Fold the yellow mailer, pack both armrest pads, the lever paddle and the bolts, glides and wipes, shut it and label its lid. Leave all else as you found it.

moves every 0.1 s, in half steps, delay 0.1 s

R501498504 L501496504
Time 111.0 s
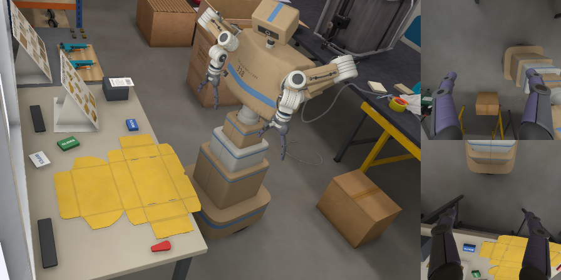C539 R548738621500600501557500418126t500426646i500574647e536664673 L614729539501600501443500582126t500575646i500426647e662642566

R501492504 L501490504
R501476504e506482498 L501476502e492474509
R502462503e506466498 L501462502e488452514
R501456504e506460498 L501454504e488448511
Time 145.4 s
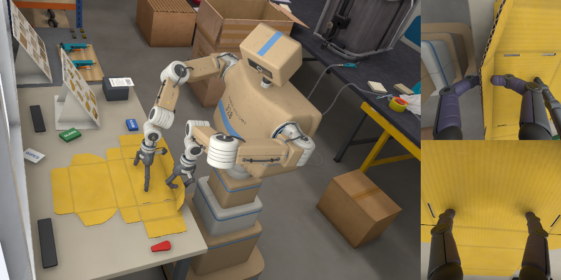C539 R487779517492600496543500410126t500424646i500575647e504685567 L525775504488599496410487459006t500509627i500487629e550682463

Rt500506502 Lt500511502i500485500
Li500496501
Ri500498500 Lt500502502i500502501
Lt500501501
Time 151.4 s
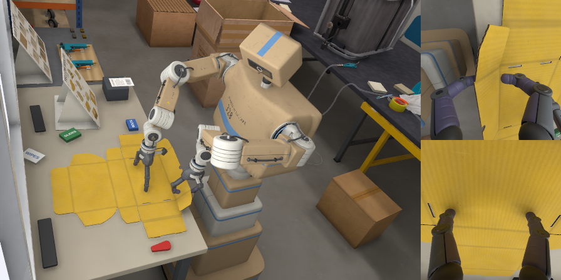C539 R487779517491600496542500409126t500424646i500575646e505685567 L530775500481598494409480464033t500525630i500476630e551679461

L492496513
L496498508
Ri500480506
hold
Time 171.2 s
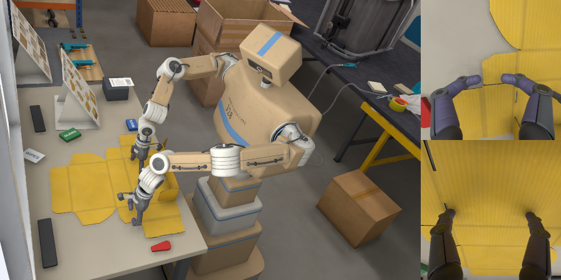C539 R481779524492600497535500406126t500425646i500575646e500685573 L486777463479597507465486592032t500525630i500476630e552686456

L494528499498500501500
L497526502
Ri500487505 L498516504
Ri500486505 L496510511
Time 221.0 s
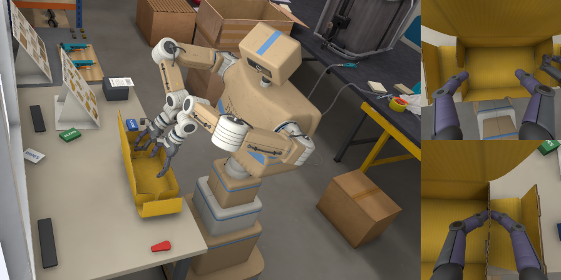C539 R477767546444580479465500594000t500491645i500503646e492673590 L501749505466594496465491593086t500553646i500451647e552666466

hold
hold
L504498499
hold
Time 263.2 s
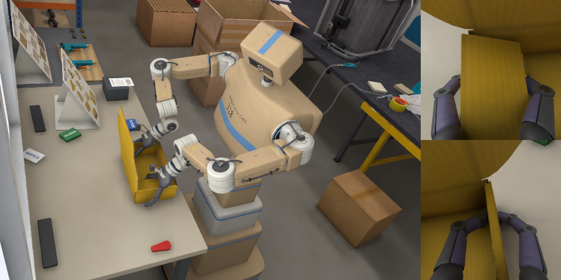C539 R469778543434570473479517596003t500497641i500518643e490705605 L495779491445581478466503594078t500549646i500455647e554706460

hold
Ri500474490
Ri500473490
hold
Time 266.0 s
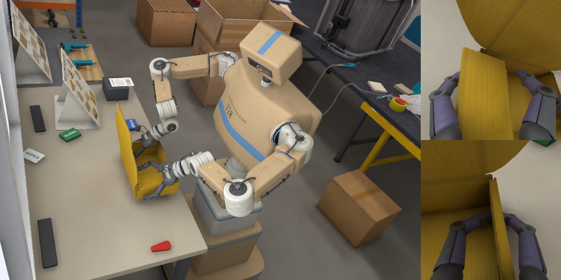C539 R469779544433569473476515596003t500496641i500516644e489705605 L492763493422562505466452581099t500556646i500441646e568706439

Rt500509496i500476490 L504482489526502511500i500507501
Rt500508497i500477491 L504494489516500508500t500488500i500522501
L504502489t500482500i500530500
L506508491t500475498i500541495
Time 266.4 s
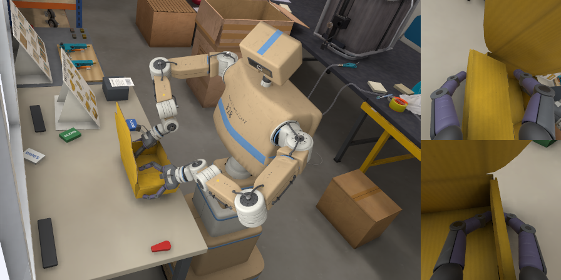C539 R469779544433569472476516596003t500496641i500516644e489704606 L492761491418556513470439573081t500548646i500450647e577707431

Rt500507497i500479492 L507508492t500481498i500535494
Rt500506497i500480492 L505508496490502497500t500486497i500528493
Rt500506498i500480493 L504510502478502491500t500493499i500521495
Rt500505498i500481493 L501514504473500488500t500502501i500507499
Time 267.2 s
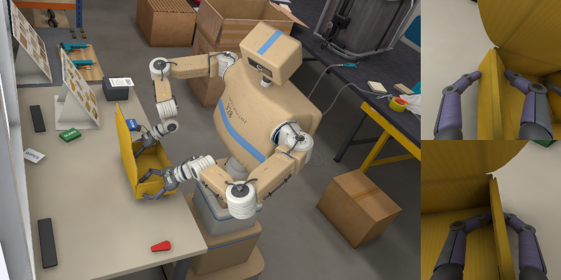C539 R469779544433569472476515596003t500496641i500516644e489705606 L494767489424565497466464587042t500533646i500474646e570706437

L498516504470498487500t500495499i500507499
L498516504476498491500t500483495i500525491
L497518502482498493500t500474490i500538482
L498524501489498498500t500480493i500531486
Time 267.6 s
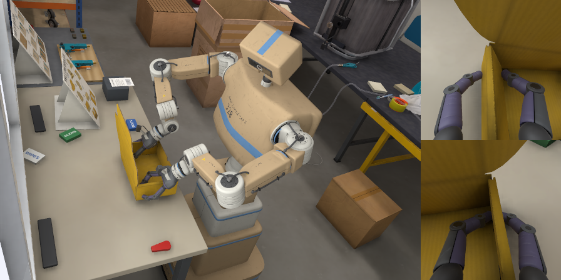C539 R469779544433569473477515596003t500496641i500517644e490705605 L493770488429569486464481591033t500527645i500478646e561707447

L499526506492500503500t500492498i500522492
L498522511495500504500t500505503i500511498
Rt500505498i500479493 L497516512498500501500t500508504i500506500
Rt500506498i500477492 L498516511t500509503i500504500
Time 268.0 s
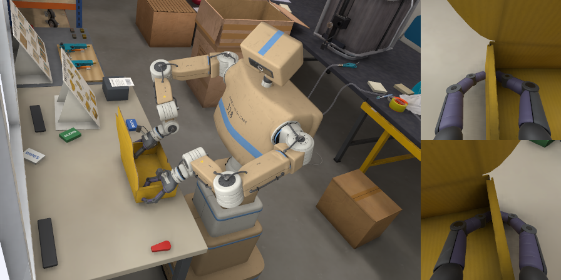C539 R469779543432569474478515596004t500497641i500518644e490706604 L494775487429567480463488592012t500513641i500485643e560709450

Rt500507497i500473490 L497514510500500500500t500504501i500509498
Rt500508496i500471489 L498512507496500498500t500491497i500522492
Rt500507496i500472489 L498510504t500478491i500535482
Rt500506496i500473490 L498508504494500499500t500477489i500537478
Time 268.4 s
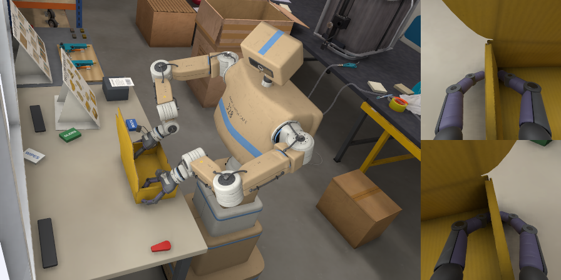C539 R469779543432569474480517597004t500499641i500519644e490706604 L494777487430568479463490592016t500517643i500484644e560710450

Rt500505497i500474491 L499506506494502499500t500481491i500538478
L499502508496502501500i500536479
L499502508494500502500
Rt500506497i500473490 L499502506493500500500t500484492
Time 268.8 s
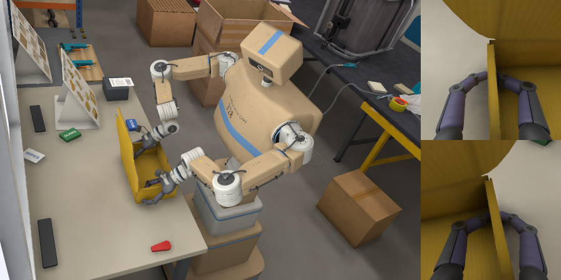C539 R469779543432568474480517596004t500499641i500520644e490706604 L494777486431568477463493593003t500509641i500489643e560710451

L499502506494500499500
L499504506493500500500t500483491
L500504503493500500500
Rt500505497
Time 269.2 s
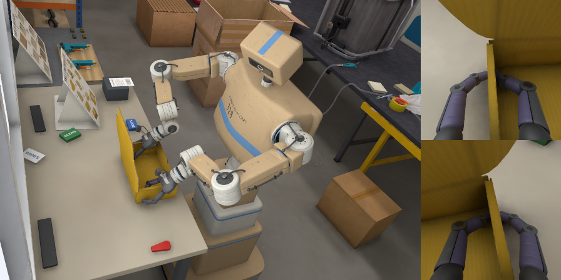C539 R469779543432568474480517596004t500499641i500520644e490707604 L494777485431568475463498593003t500510642i500491643e559711453

L500504503496498501500
Ri500474491
hold
hold
Ri500473491 L498508504
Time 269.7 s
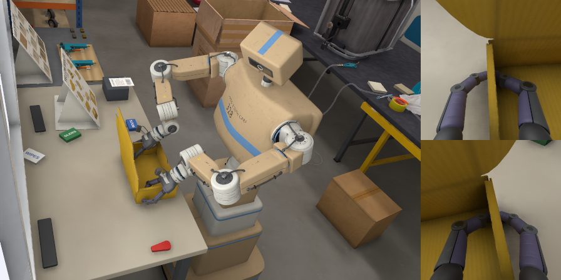C539 R469779543432568474480517596004t500499641i500520644e490707604 L494777485432569474463499593003t500510642i500491644e559711453

L500512503
L500516503
L500520503
Rt500506497i500473490 L500520503
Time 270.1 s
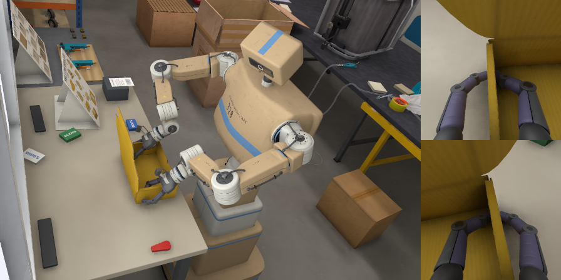C539 R469779543432569474480516597004t500499641i500519644e490706604 L494778485432568474463499593003t500510642i500491643e559711453

L500520503t500484491i500533479
L500522503t500485492i500531481
hold
Lt500486493i500530482
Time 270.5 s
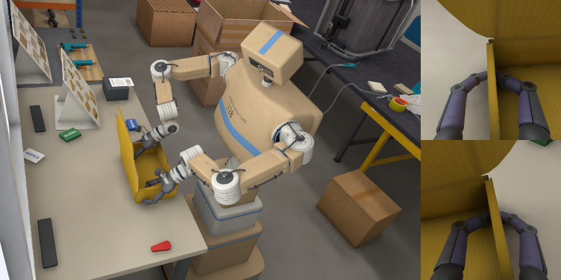C539 R469779543432569474480516597004t500498641i500519644e490706603 L494778485432569474463499593003t500510641i500491643e559711453

hold
Lt500484492i500531480
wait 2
Lt500483491i500533479
L500522503
Ri500474491
L501524504
hold
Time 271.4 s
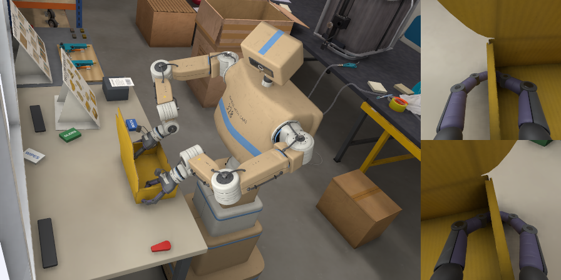C539 R469779543432569474480516597004t500498641i500519644e490706603 L494778485432569474463499593003t500511641i500491643e559711453

hold
L501526504t500484492i500531480
Lt500485493i500530482
hold
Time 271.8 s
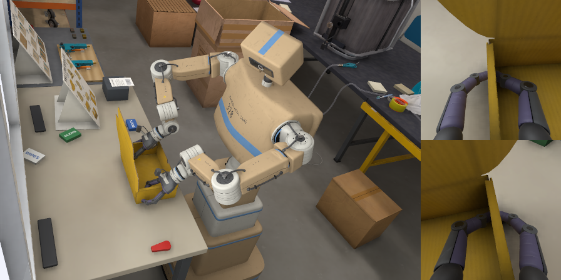C539 R469779543432569474479516597004t500498641i500519644e490706603 L494778485432569474463499593003t500511641i500491643e559711453

Lt500486493i500529483
Lt500487494i500528484
hold
L501526504
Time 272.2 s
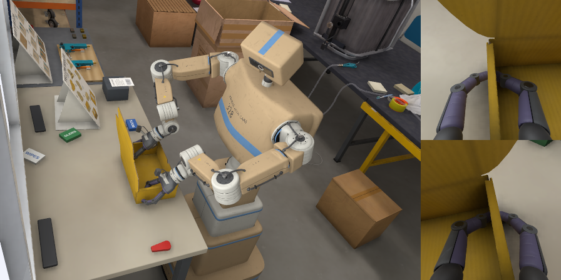C539 R469779543432569474480516597004t500498641i500519644e490706603 L494778485432569474463499593003t500511641i500491643e559711453

Rt500505497
hold
hold
Rt500506497 Lt500483492i500532480
Ri500473490 Lt500483491i500533479
Rt500506496 Lt500482491
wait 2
Rt500507496i500472489
Rt500508496i500470488 L501528504t500486493i500529483
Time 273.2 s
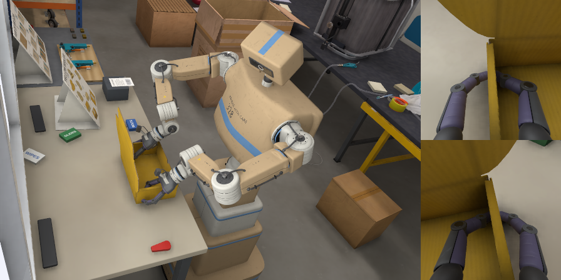C539 R469779543432569474480516597004t500498641i500519644e490706603 L494778485432569474463499593003t500511641i500492643e559711453

Rt500509495i500469487 Lt500489495i500525486
Lt500490496i500523488
Ri500470488 Lt500491497i500521490
Rt500508495 Lt500492497i500520490
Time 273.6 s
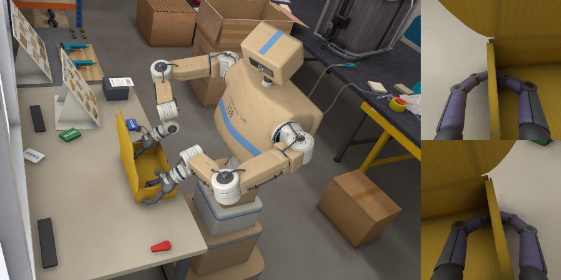C539 R469779543432569474480516597004t500499641i500519644e490706603 L494778485432569474463499593003t500511642i500492643e559711453

Ri500471488 Lt500492497i500519491
Rt500508496 Lt500493497
Li500518492
Lt500494498i500517493
R510510507502486503500t500504498i500484496
R511502512509476508500t500500499i500499501
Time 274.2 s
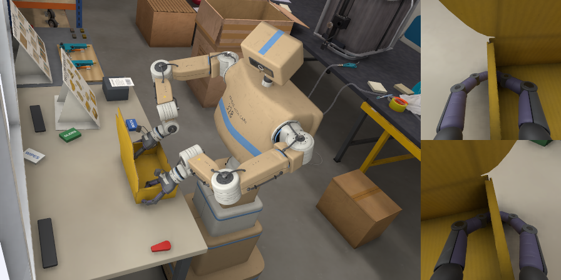C539 R469779543432569474480516597004t500499641i500519644e490706603 L494778485433570474463499593004t500512642i500492643e559711453

R512492513511470512500t500498500i500502500 Li500516493
R510484517511470514500t500496500i500503500 Lt500494498i500515494
R510470517507474510500t500482502i500509500 Lt500494498i500513494
R514458512504484495500t500477503i500511501 Lt500494498i500510496
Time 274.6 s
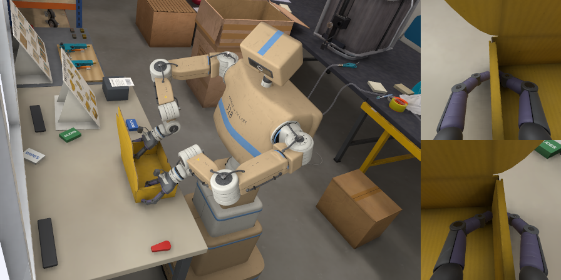C539 R470778544431567473466503594012t500495642i500523645e490704603 L494779486434571475463498593004t500514643i500494643e559712454

R516460508500490490500t500475503i500508502e489454518 Li500509496
Rt500481502i500501501 Lt500495498
Rt500487501i500496501 Li500508497
Rt500494501i500496500 Lt500496499
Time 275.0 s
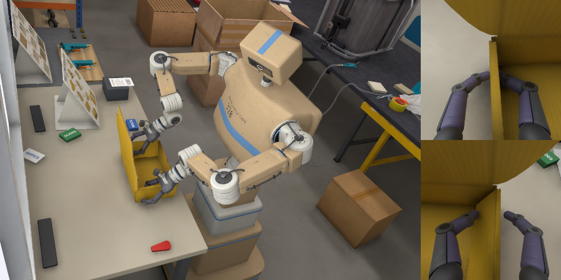C539 R471772546435570470459502591048t500467645i500532646e488697605 L494779486434571475463499593004t500515643i500494643e559711454

Rt500499500 Lt500494499i500510497
R502498499502500499500t500507500
Rt500510500
Rt500511500 Lt500495499i500507498
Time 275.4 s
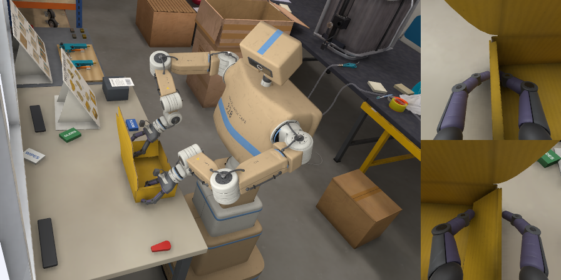C539 R472772546436570470459502591049t500462646i500528647e488697605 L494779486434571475463499593004t500515644i500494643e559711454

Rt500509500 Lt500498500i500503499
Rt500507500 Lt500499500i500501500
Lt500501501i500499501
Li500498501
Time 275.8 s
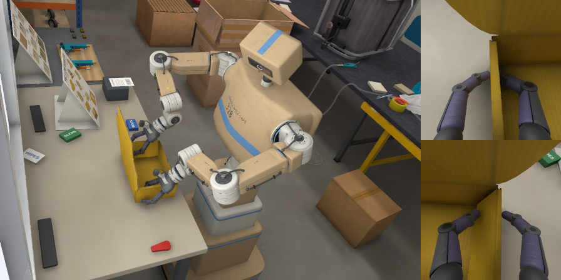C539 R472772546436570470459502591039t500472646i500528646e488697605 L494779486435571475463499593006t500516645i500493644e559712454

Rt500502499 Lt500502500i500497501
Lt500499500i500499501
R501500502498500501500t500501499 Lt500499500i500499501
R500506500494502502500 Lt500499501i500494502
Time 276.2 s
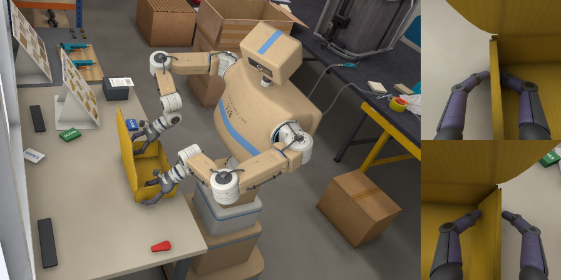C539 R471772546436570470459502591038t500474646i500528646e488697605 L494779486435572475463499593010t500518645i500491645e559712454

R497514500491504502500i500499500 Lt500499501i500494501
R496516501490506503500t500508498i500488497
R496514501491504502500t500516495i500476492 Lt500499500
R497514502498502504500t500524491i500466485 Lt500499500
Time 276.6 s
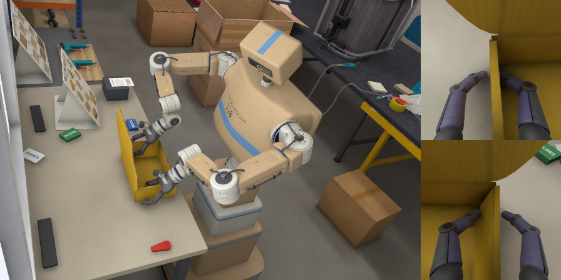C539 R471774546434568468462507592034t500475645i500526646e488699608 L494779486435572475463499593014t500516646i500486647e559711454

R498510504504500505500t500520491i500472486
R504506502504500502500t500513494i500476488
R506504501504500502500t500512494i500475487
hold
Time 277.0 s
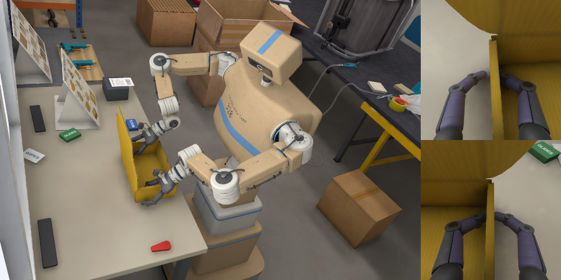C539 R469776547432567469463505593003t500490641i500510641e488701608 L494779486435572475463498593015t500516646i500485647e559711453

R506504501501498502500t500519491i500470483
R504504502504498502500
Rt500520491
R504504502501500502500t500521489i500470482
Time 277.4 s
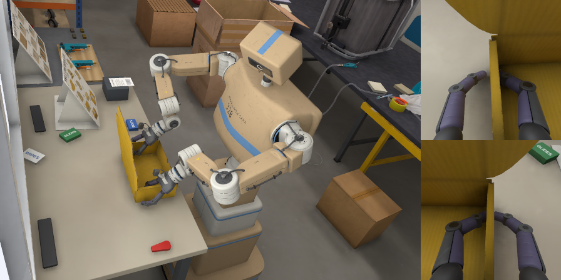C539 R469776547432567470462503593002t500490642i500509642e488701607 L494779486435572475463498593015t500516646i500485647e559711454

hold
hold
L502500506t500499499
L503482510490498510500
